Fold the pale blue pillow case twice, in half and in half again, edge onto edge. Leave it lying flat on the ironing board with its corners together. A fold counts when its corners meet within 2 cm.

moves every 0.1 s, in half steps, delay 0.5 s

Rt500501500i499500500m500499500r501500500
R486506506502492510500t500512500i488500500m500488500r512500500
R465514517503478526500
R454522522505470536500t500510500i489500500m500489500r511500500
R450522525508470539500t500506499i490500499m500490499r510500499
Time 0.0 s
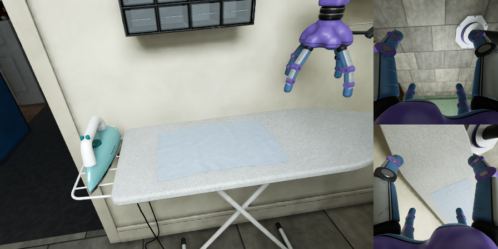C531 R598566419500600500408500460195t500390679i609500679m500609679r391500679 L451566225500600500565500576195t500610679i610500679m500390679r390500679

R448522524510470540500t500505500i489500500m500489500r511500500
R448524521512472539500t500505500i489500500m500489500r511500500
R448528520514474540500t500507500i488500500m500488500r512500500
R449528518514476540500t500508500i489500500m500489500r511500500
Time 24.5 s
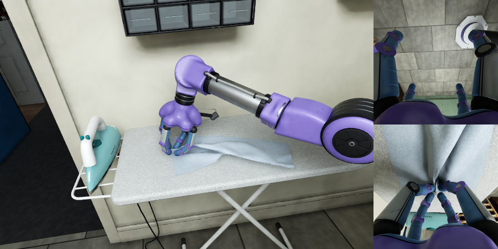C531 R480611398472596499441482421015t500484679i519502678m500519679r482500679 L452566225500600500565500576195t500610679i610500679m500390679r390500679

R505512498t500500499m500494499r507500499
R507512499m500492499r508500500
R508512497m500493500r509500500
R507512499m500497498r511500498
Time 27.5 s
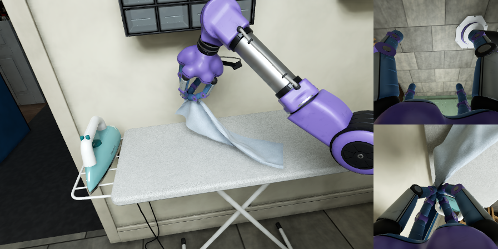C531 R497567418467584543436513425000t500491678i513504678m501511680r491501681 L451566225500600500565500576195t500610679i610500679m500390679r390500679

hold
hold
hold
hold
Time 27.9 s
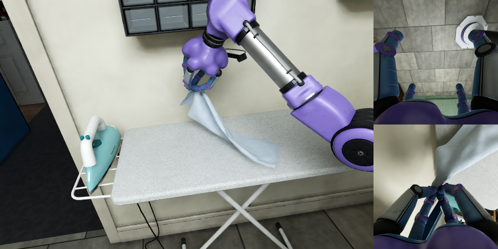C531 R499563422467582547435516426000t500491678i514504678m501511680r491501681 L451566225500600500565500576195t500610679i610500679m500390679r390500679

hold
hold
hold
hold
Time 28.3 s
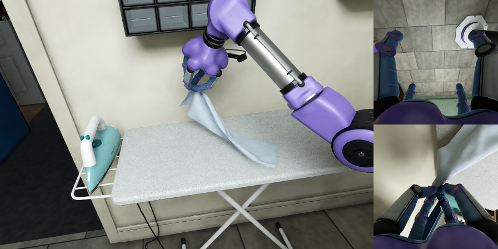C531 R499563422467582547435516426000t500491678i514504678m501511680r491501681 L451566225500600500565500576195t500610679i610500679m500390679r390500679

hold
hold
hold
hold
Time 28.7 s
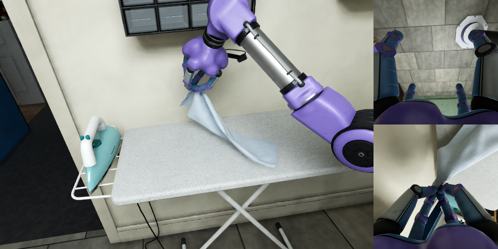C531 R499563422467582547435516426000t500491678i514504678m501511680r491501681 L451566225500600500565500576195t500610679i610500679m500390679r390500679

hold
hold
hold
hold
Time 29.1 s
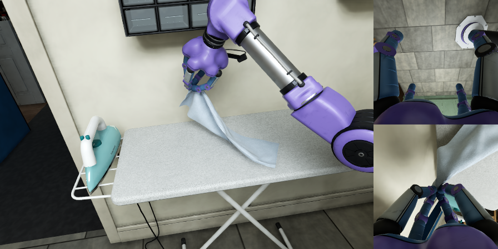C531 R499563422467582547435516426000t500491678i514504678m501511680r491501681 L451566225500600500565500576195t500610679i610500679m500390679r390500679

R485512490494498499500
R467526477489498499500
R452536466486498498500
R444542460481498498500
R439546455479496497500
R437548452479496499500
R440548444479496499500t500517489i475496484m499470479r530499478
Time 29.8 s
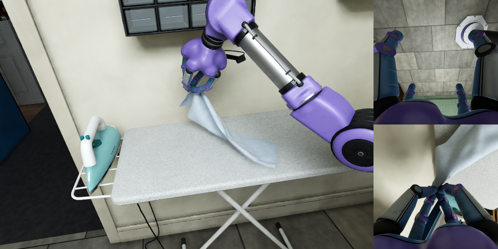C531 R496566420467583544436514425000t500491678i514504678m501511680r491501681 L451566225500600500565500576195t500610679i610500679m500390679r390500679

R442546441479496497500t500520487i471496480m499466475r534499474
R445546438479496497500i472496481m499467476r533499475
R447542435479496499500t500516490i478496485m499472481r528499480
R453544433479496499500t500519488i473496482m499468477r532499476
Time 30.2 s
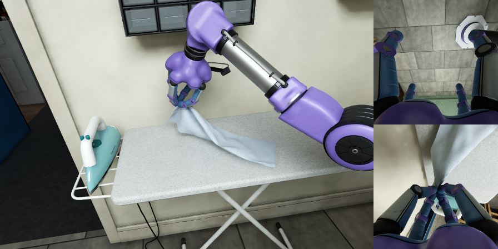C531 R484576410468590531437504422000t500491678i514504678m501511680r491501681 L451566225500600500565500576195t500610679i610500679m500390679r390500679

R455544432479496497500t500516490i478496485m499472481r528499480
R459548429479496497500t500515491i479496487m499473482r527499482
R463548429479496497500t500516490i478496486m499472481r528499481
R469550432479498497500t500519488i473496482m499468477r532499476
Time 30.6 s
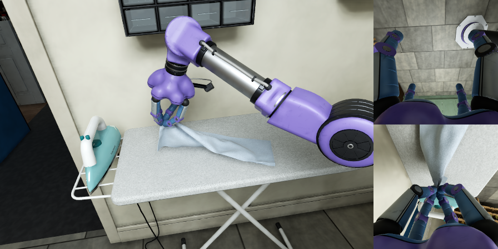C531 R472586397469594516439493421000t500491678i514504678m501511680r491501681 L451566225500600500565500576195t500610679i610500679m500390679r390500679

R472548433481498498500t500516490i478496485m499472481r528499480
R479544443483498498500
R483538452485498499500t500515491i479496487m499473482r527499482
R488534461487498498500t500516490i478496486m499472481r528499481
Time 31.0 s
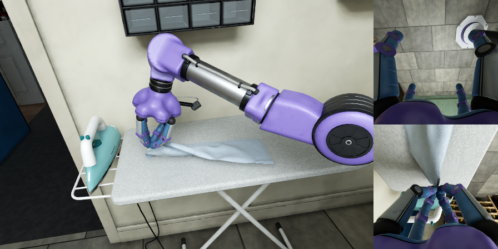C531 R463596381471596501441483421000t500491678i514504678m501511680r491501681 L451566225500600500565500576195t500610679i610500679m500390679r390500679

R491528467491500500500t500514492i480496488m499474483r525499483
R496516480496500500500
hold
Rt500514491
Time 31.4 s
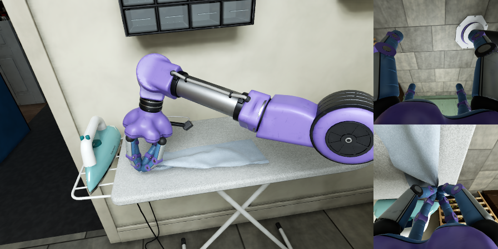C531 R458605369473596488442474423000t500491678i514504678m501511680r491501681 L451566225500600500565500576195t500610679i610500679m500390679r390500679

hold
hold
R505482507498514499500
R512462517494530499500
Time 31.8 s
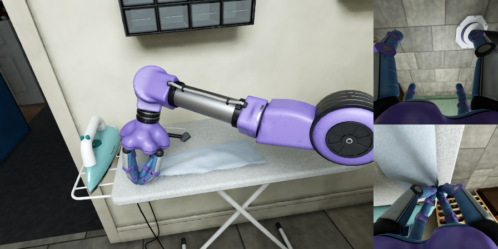C531 R457609364474595484442471424000t500491678i514504678m501511680r491501681 L451566225500600500565500576195t500610679i610500679m500390679r390500679

R521446526494542499500t500516490i477496485m499472481r528499480
R527440531494550499500t500519488i473496482m499468477r532499476
R536436535494556499500t500522485i469496478m499464472r536499472
R543434539492560498500t500525483i465496474m499460468r540499468
R551438542491562500500t500527480i462496470m499456463r543499463
R556444545493564501500t500530477i459496465m499453458r546499458
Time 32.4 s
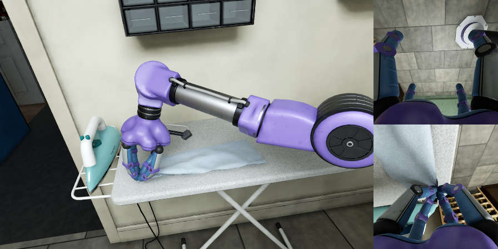C531 R459604366472595486432470434000t500491678i514504678m501510680r491501681 L451566225500600500565500576195t500610679i610500679m500390679r390500679

R562450546495564502500
R567458546495562502500
R573470546495562502500
R576478545495564502500
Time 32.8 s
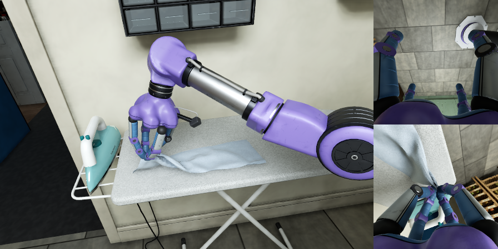C531 R466590374467594494411467468000t500491678i513504678m501510680r492501680 L451566225500600500565500576195t500610679i610500679m500390679r390500679

R579488543495564502500
R575494538496558503500
R550500526497536501500
R517500510498514499500
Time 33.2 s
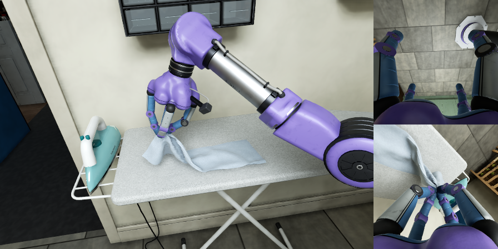C531 R480580384465594506407465513000t500492678i513504677m501510680r492501680 L451566225500600500565500576195t500610679i610500679m500390679r390500679

Rt500528479i462496469m499456462r544499462
Rt500523485i468496477m499462471r537499471
Rt500517489i475496484m499470479r530499479
Rt500514492i480496488m499475483r525499483
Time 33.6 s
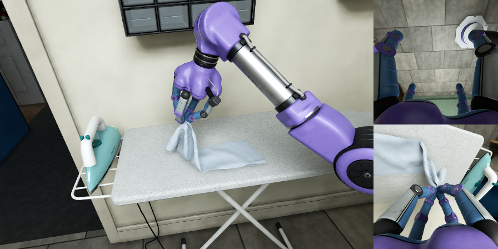C531 R496578392468593518422463551000t500492678i513504677m501510680r492501680 L451566225500600500565500576195t500610679i610500679m500390679r390500679

hold
hold
hold
hold
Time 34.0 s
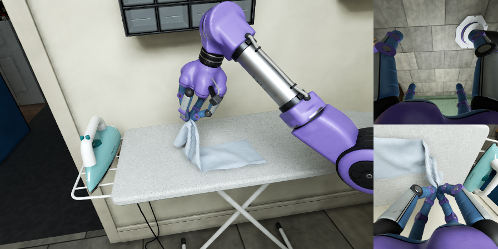C531 R497578393469593518423464553000t500491678i513504678m501510680r492501680 L451566225500600500565500576195t500610679i610500679m500390679r390500679

hold
hold
hold
hold
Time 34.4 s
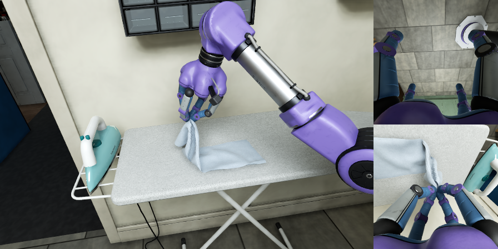C531 R497578393469593518423464553000t500491678i514504678m501510680r491501680 L451566225500600500565500576195t500610679i610500679m500390679r390500679

hold
R533508514499526502500
R567516526498552504500
R586526528496562505500t500516490i477496486m499472482r528499481
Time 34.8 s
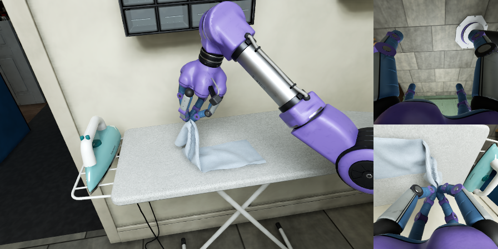C531 R496578393469593518423464553000t500491678i514504678m501510680r491501680 L451566225500600500565500576195t500610679i610500679m500390679r390500679

R582534524496564505500t500519487i473496481m499468477r532499476
R578542518496564505500t500522485i469496478m499464473r536499472
R578546509495564506500t500525482i465496473m499460468r540499467
R576548499495562506500t500528480i462496470m499457464r543499463
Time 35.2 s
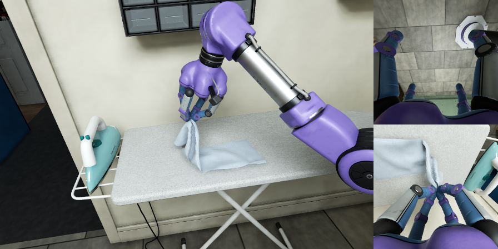C531 R501579395471593522431464562000t500491678i514504678m501510680r491501680 L451566225500600500565500576195t500610679i610500679m500390679r390500679

R574552489497562507500t500530477i459496465m499453459r546499458
R568552473497564507500
R563552462496562509500
R553546455496558509500
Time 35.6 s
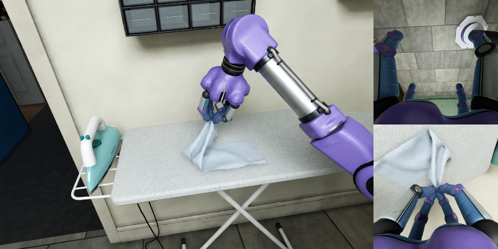C531 R519586400479593531468464588000t500491678i513504678m501510680r491501680 L451566225500600500565500576195t500610679i610500679m500390679r390500679

R545542453496554509500
R536534453496546509500
R530530457494540508500
R523524462495534506500
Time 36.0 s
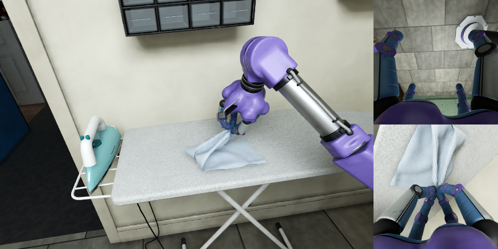C531 R534597396488593536513466593000t500491678i513504678m501510680r492501680 L451566225500600500565500576195t500610679i610500679m500390679r390500679

R517520468496528505500
R510512480496516503500
Rt500528479i462495469m499456462r544499462
Rt500523484i468495477m499462471r537499471
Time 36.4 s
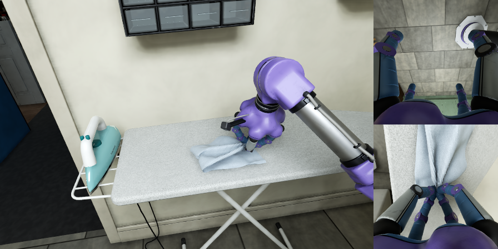C531 R543605386494593536548471583000t500491678i513504678m501510680r492501680 L451566225500600500565500576195t500610679i610500679m500390679r390500679

Rt500517489i475496484m499470479r530499479
Rt500514491i480496487m499475483r525499483
R493492505502494496500
R484476515505482494500
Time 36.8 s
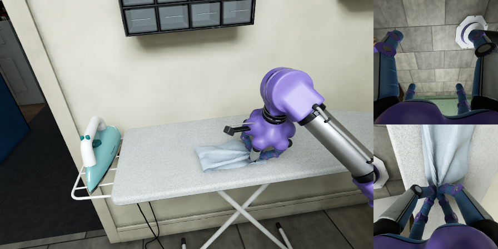C531 R547608381497594534562475574000t500491678i513505678m501510680r492501680 L451566225500600500565500576195t500610679i610500679m500390679r390500679

R474460525508468488500i480496487
R467452535510456483500t500516490i478496486m499472481r528499481
R459446543512448479500t500519488i473496482m499468477r532499477
R452446548511444477500t500522485i469496478m499464473r536499472
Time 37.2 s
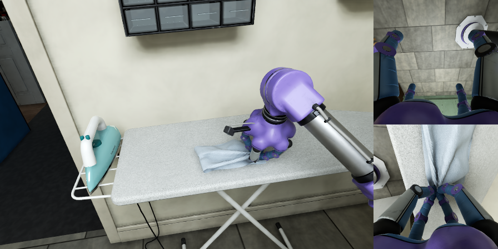C531 R546608381498594534561474575000t500491678i514504678m501510680r491501680 L451566225500600500565500576195t500610679i610500679m500390679r390500679

R447450554511442477500t500525482i466496474m499460468r540499467
R443456559509440476500t500528480i462496470m499457464r543499463
R444462560509442476500t500530477i459496466m499454459r547499458
R446468556509444476500
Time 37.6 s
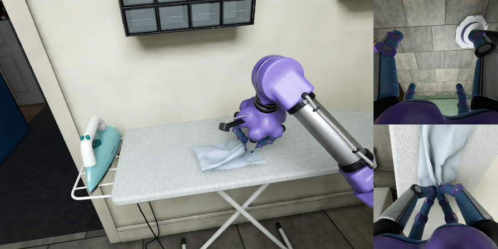C531 R539598388497592540533463587000t500491678i513504678m501510680r491501680 L451566225500600500565500576195t500610679i610500679m500390679r390500679

R452472550509450478500r546499458
R455476543508456479500
R463480535506462483500
R468484529505466485500
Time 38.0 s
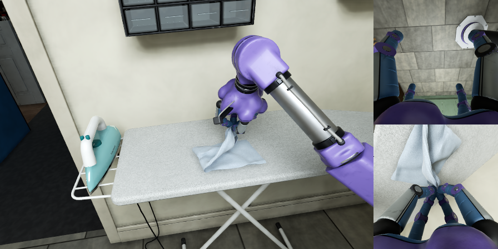C531 R528589400496590544487456589000t500491678i513504678m501510680r492501680 L451566225500600500565500576195t500610679i610500679m500390679r390500679

R479488521504476491500
R489494510
Rt500528479i462496469m499456462r544499462
R500500500502500501500t500523484i468496476m499463471r537499470
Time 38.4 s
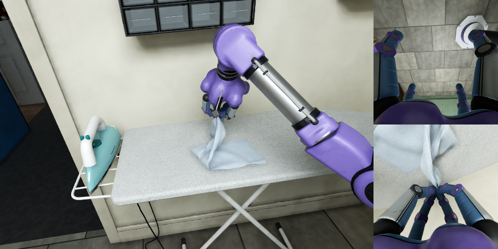C531 R518583410495588547452457577000t500491678i513504677m501510680r492501680 L451566225500600500565500576195t500610679i610500679m500390679r390500679

Rt500518489i475496484m499470479r530499479
Rt500514492i480496488m499475484r525499484
Rr525499483
hold
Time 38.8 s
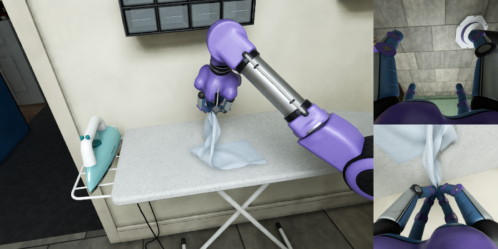C531 R515582413494588547443458570000t500491678i513504678m501510680r492501680 L451566225500600500565500576195t500610679i610500679m500390679r390500679

Rt500515491
Rm499475483
hold
R501502498
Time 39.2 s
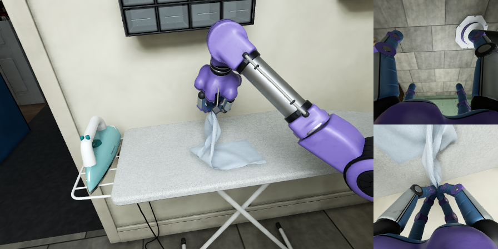C531 R515582413493587548442457570000t500491678i514504678m501510680r491501681 L451566225500600500565500576195t500610679i610500679m500390679r390500679

R511512490496510505500
R524524478493524510500
R536536466492538516500t500516490i477496486m499473482r528499481
R541542457492546521500t500519487i473496481m499468477r532499476
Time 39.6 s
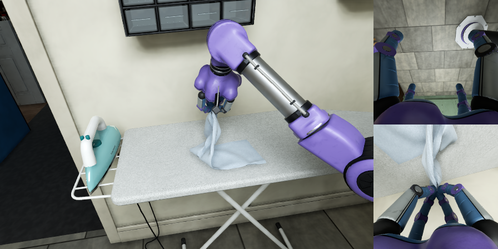C531 R515582413493587548443457570000t500491678i514504678m501510680r491501680 L451566225500600500565500576195t500610679i610500679m500390679r390500679

R548546452491554524500t500522485i469496478m499464473r536499472
R549548448488558525500t500525482i465496473m499460468r540499467
R552550447488560525500t500528480i462496470m499457464r543499463
R551548445488560525500t500530477i459496465m499454459r546499458
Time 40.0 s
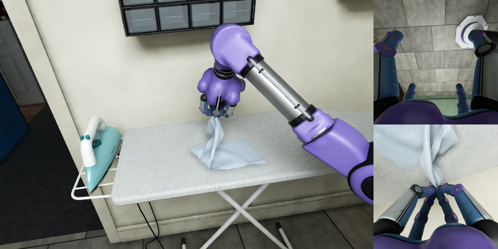C531 R520586409495589546457457579000t500491678i514504678m501510680r491501680 L451566225500600500565500576195t500610679i610500679m500390679r390500679

R551542445489558523500
R547538449490554522500
R540532455490548520500
R534528461492542516500
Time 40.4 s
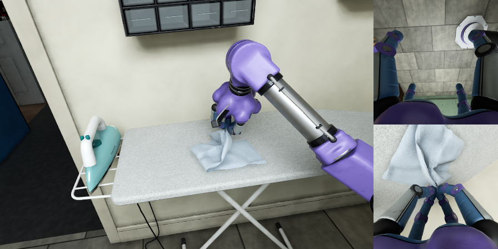C531 R530596398496591541501459591000t500491678i513504678m501510680r492501680 L451566225500600500565500576195t500610679i610500679m500390679r390500679

R530524466492536512500
R525520472493530510500
R515512483497518507500t500529479i461496468m499456462r544499461
hold
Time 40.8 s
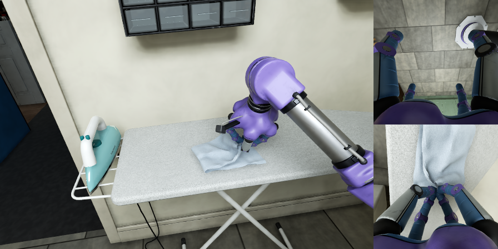C531 R540604387495593537542468585000t500491678i513504678m501510680r492501680 L451566225500600500565500576195t500610679i610500679m500390679r390500679

Rt500525482i466496474m499460468r539499468
R500500500498500499500t500519487i473496481m499467476r532499476
R500500500t500514492i480496488m499475484r525499484
Rt500514491r525499483
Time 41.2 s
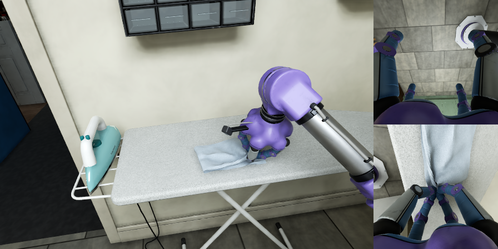C531 R545608381496594534561475575000t500491678i513504678m501510680r492501680 L451566225500600500565500576195t500610679i610500679m500390679r390500679

hold
Ri480496487
R496492505501494498500
R486478511503482493500
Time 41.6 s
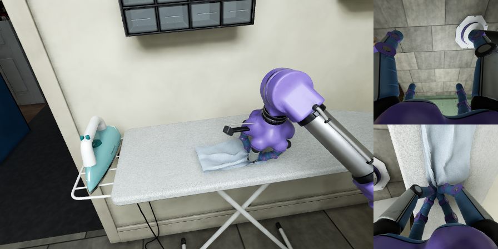C531 R545609380496594534562476575000t500491678i513504678m501510680r491501680 L451566225500600500565500576195t500610679i610500679m500390679r390500679

R478464518506468487500
R471454524510458483500t500516490i478496486m499473482r528499481
R466446528511450481500t500520487i473496481m499468477r532499476
R460440532510446478500t500523485i469496478m499464473r536499472
R457440535511444477500t500525482i466496473m499461468r540499467
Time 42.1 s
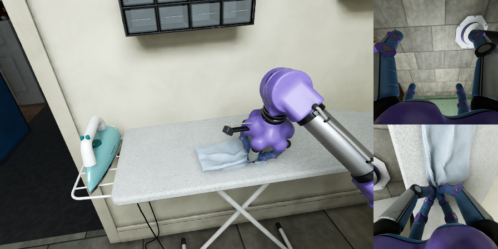C531 R545607381496594534559475577000t500490678i514504678m501510680r491501680 L451566225500600500565500576195t500610679i610500679m500390679r390500679

R455444538512442475500t500528480i462496470m499457464r543499463
R457448544510442474500t500531477i459496465m499454459r547499458
R458454546509444473500
R458458546509444473500t500530477r546499458
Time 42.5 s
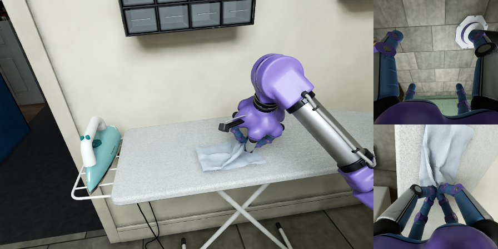C531 R539599386496592538534465588000t500491678i513504678m501510680r491501680 L451566225500600500565500576195t500610679i610500679m500390679r390500679

R459460544508444475500
R461464543507448477500
R465468536508454479500
R469472532507458481500
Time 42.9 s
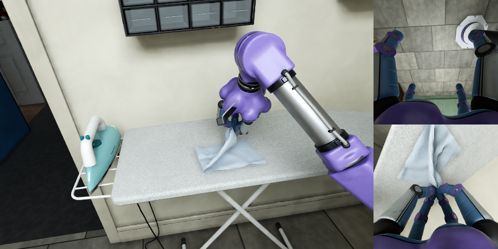C531 R529586395496590543483457588000t500491678i513504678m501510680r492501680 L451566225500600500565500576195t500610679i610500679m500390679r390500679

R474476527506462483500
R481482520504472487500
R491490509
Rt500529479i461496468m499456462r544499461
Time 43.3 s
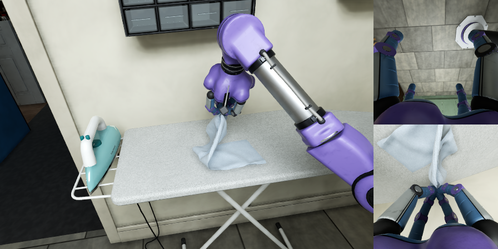C531 R521578404495589545447459574000t500491678i513504677m501510680r492501680 L451566225500600500565500576195t500610679i610500679m500390679r390500679

Rt500524484i467496476m499462471r538499470
Rt500518488i475496483m499469478r531499478
Rt500514492i480496488m499475484r525499484
Rt500514491r525499483
